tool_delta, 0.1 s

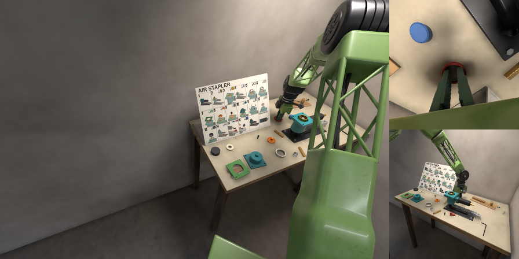R 513 689 778, 0 100 0, -15 0 -99, 15. Base. Head 23 45. Camera 692, 0 71 71, 100 0 0

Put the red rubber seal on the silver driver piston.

R504508470500500500502
